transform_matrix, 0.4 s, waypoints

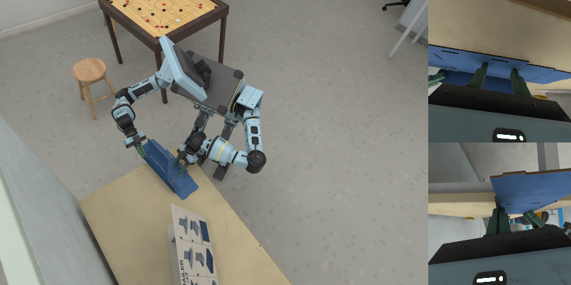R 569 -134 883, 35 72 -60, -93 31 -17, 2. L 533 65 868, 59 -26 -77, 41 91 0, 50. Base. Camera 1119 544 2251, -50 -23 -83, -48 88 4
right matrix: -0.064 -0.935 0.350 0.569 -0.615 0.313 0.724 -0.134 -0.786 -0.169 -0.595 0.883; gripper: 0.002
left matrix: -0.696 0.414 0.587 0.533 0.318 0.910 -0.265 0.065 -0.644 0.002 -0.765 0.868; gripper: 0.050
base: 0.000 0.000 0.000

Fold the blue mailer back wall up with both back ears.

right matrix: -0.193 -0.947 0.257 0.575 -0.573 0.322 0.754 -0.136 -0.797 -0.002 -0.604 0.882; gripper: 0.000
left matrix: -0.701 0.417 0.579 0.532 0.324 0.909 -0.262 0.065 -0.635 0.004 -0.772 0.863
